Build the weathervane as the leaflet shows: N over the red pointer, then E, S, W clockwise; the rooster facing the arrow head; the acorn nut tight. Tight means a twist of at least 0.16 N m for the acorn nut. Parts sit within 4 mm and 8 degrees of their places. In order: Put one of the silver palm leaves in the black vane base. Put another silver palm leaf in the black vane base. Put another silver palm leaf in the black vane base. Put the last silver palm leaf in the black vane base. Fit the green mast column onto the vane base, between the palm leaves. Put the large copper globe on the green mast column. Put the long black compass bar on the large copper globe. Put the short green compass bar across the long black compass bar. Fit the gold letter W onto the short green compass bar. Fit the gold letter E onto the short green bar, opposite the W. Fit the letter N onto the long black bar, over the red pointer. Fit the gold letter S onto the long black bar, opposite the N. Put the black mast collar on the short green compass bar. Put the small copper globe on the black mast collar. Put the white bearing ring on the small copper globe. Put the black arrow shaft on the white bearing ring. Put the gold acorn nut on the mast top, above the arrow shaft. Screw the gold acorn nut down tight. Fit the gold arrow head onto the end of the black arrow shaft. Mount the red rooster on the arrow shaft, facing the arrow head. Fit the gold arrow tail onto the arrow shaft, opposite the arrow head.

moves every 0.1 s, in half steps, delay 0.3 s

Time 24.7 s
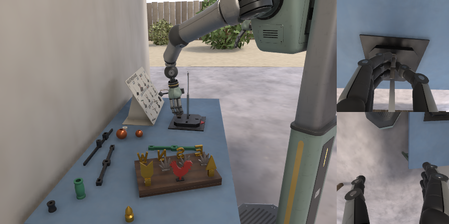C521 R621548649500600500401500517126t500425645i523574647m500574647r477574647e690463629 L511634593517599496521500598004t500512644i523490647m500490646r477490646e511524533

L501504496
L501504496
L501504496
L501502496
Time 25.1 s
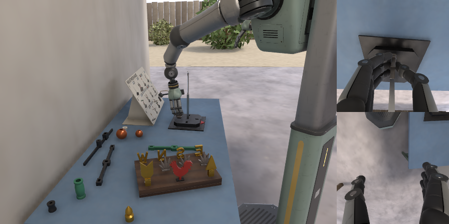C521 R621548649500600500401500516126t500425645i523574647m500574647r477574647e690463629 L510635593517599496521500598004t500512644i523490647m500490646r477490646e512524534

L501502496
L502502494
L500502494
hold
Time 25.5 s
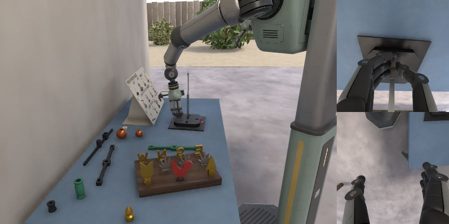C521 R621548649500600500401500516126t500425645i523574647m500574647r477574647e690463629 L511636593517599496521500598004t500512644i523490647m500490646r477490646e513525534

hold
L502504494
hold
L500502494
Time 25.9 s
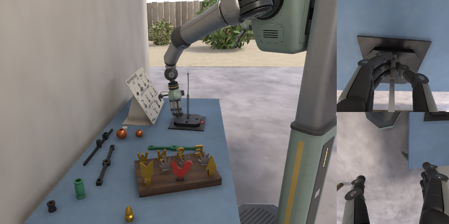C521 R621548649500600500401500517126t500425645i523574647m500574647r477574647e690463629 L511636593517599496521500598004t500512644i523490647m500490646r477490646e513525534

hold
hold
L502504494
L502506494
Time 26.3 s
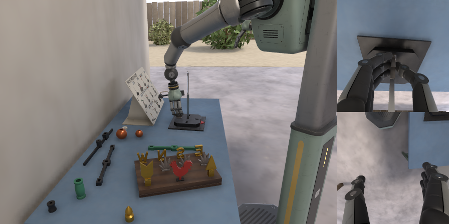C521 R621548649500600500401500516126t500425645i523574647m500574647r477574647e690463629 L511636593517599496521500598004t500512644i523490646m500490646r477490646e513525534

L500508494
L500510494
hold
hold
hold
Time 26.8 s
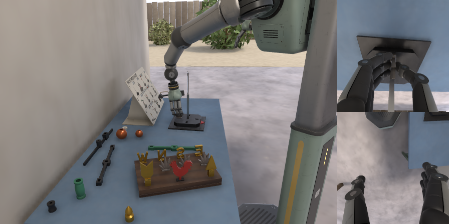C521 R621548649500600500401500516126t500425645i523574647m500574647r477574647e690463629 L511636593517599496521500598004t500512644i523490646m500490646r477490646e514525535

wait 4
Li500514493r500511496
hold
hold
hold
L500506494
L500504494
L500502494
hold
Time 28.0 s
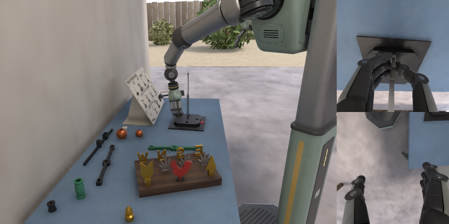C521 R621548649500600500401500516126t500425645i523574647m500574647r477574647e690463629 L511636593517598496521500598004t500512644i523490646m500490646r477490646e514525535

L500500494
hold
hold
hold
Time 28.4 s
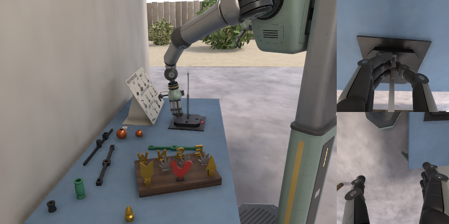C521 R621548649500600500401500516126t500425645i523574647m500574647r477574647e690463629 L511636593517598496521500598004t500512644i523490646m500490646r477490646e513525534

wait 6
L500498494
L500496494
hold
hold
hold
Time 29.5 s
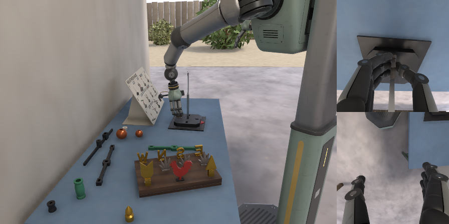C521 R621548649500600500401500516126t500425645i523574647m500574647r477574647e690463629 L511636593517598496521500598004t500512644i523490646m500490646r477490646e512525534

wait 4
L501496496
hold
L501494496r500512494
hold
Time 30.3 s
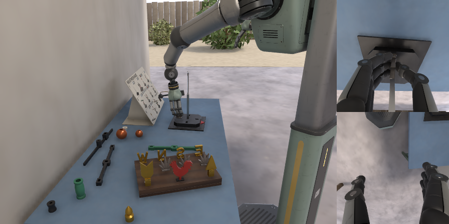C521 R621548649500600500401500516126t500425645i523574647m500574647r477574647e690463629 L511636593517599496521500598004t500512644i523490646m500490646r477490647e512525534

hold
hold
hold
hold
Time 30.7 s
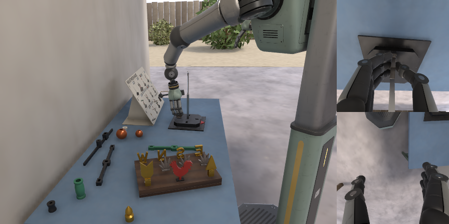C521 R621548649500600500401500516126t500425645i523574647m500574647r477574647e690463629 L511636593517599496521500598004t500512644i523490646m500490646r477490646e512525534

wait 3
L501492496
L502488494
L499484496
L499482496
L499482496
L499486496
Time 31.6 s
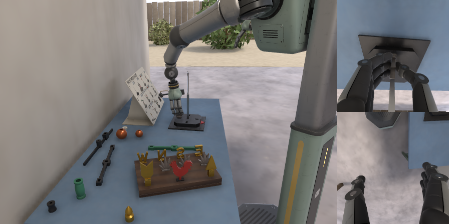C521 R621548649500600500401500516126t500425645i523574647m500574647r477574647e690463629 L511634593517599496521500598004t500512644i523490646m500490646r477490646e511524533

hold
L503494499
L503496499
hold
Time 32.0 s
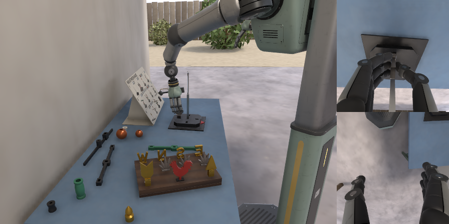C521 R621548649500600500401500516126t500425645i523574647m500574647r477574647e690463629 L510631592517599496521500598004t500512644i523490646m500490646r477490646e509522532

hold
hold
L499502496
L499504496
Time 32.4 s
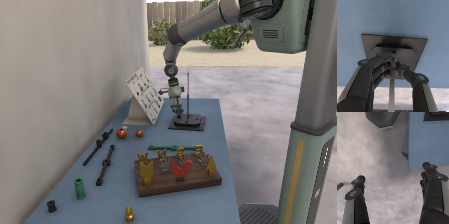C521 R621548649500600500401500517126t500425645i523574647m500574647r477574647e690463629 L511631593517599496521500598004t500512644i523490646m500490646r477490646e509522532

L501504496
L501504496
L501504496
L499504496
L499504496
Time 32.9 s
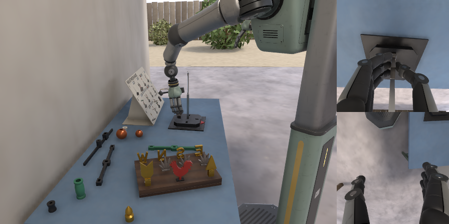C521 R621548649500600500401500516126t500425645i523574647m500574647r477574647e690463629 L511632593517599496521500598004t500512644i523490646m500490646r477490646e510523533

L499504496
L501504496
L501504496
L501504496
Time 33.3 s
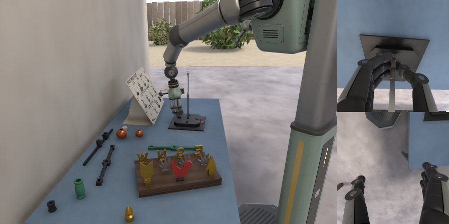C521 R621548649500600500401500517126t500425645i523574647m500574647r477574647e690463629 L511634593517599496521500598004t500512644i523490646m500490646r477490646e511524533

L501504496
L501506496
L499506496
L499504496
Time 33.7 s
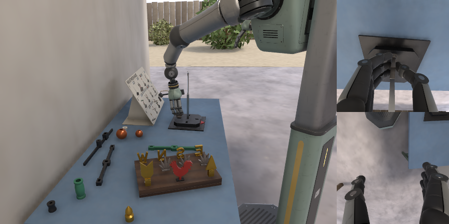C521 R621548649500600500401500516126t500425645i523574647m500574647r477574647e690463629 L511635593517599496521500598004t500512644i523490646m500490646r477490646e512524534

L501504496
hold
L500504494
hold
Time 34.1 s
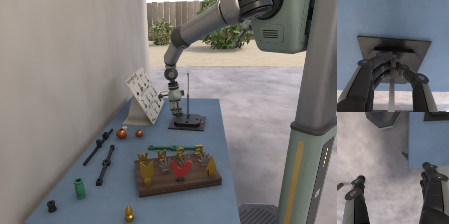C521 R621548649500600500401500516126t500425645i523574647m500574647r477574647e690463629 L511636593517599496521500598004t500512644i523490646m500490646r477490646e513525534

L502502494
L500500494
hold
L499498496
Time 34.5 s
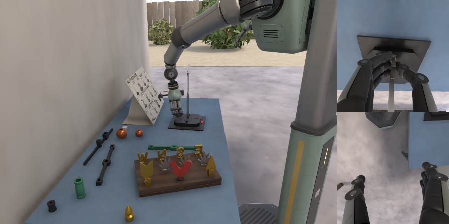C521 R621548649500600500401500516126t500425645i523574647m500574647r477574647e690463629 L511636593517599496521500598004t500512644i523490646m500490646r477490646e513525534

L501498496
L501498498
L503496497
hold
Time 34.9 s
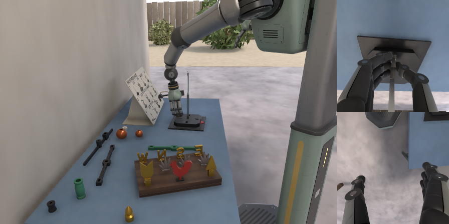C521 R621548649500600500401500516126t500425645i523574647m500574647r477574647e690463629 L510636593517599496521500598004t500512644i523490646m500490646r477490646e513525534

L501500496
L501502496
L502504494
L504506495
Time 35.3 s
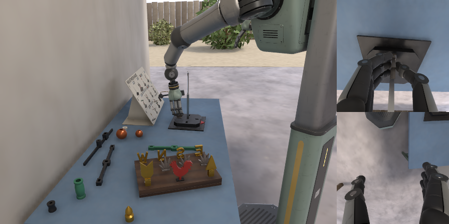C521 R621548649500600500401500516126t500425645i523574647m500574647r477574647e690463629 L511636593517599496521500598004t500512644i523490646m500490646r477490646e513525534

hold
L502502494
L502500492
L505502491
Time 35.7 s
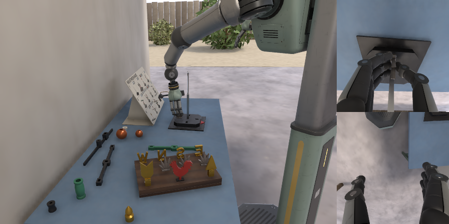C521 R621548649500600500401500516126t500425645i523574647m500574647r477574647e690463629 L511636593517599496521500598004t500512644i523490646m500490646r477490646e513525535

L502500492
L499498491
hold
L500498494
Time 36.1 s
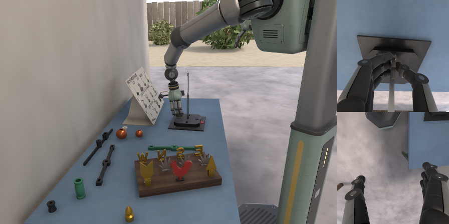C521 R621548649500600500401500516126t500425645i523574647m500574647r477574647e690463629 L511636593517599496521500598004t500512644i523490646m500490646r477490646e512525534

L497496495
L497500495
L499502496
L499504496
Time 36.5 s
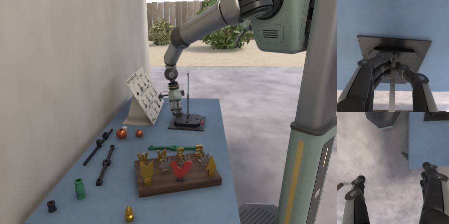C521 R621548649500600500401500517126t500425645i523574647m500574647r477574647e690463629 L511636593517599496521500598004t500512644i523490646m500490646r477490646e512525534

L500504494
L498504493
L497504495
L497500497
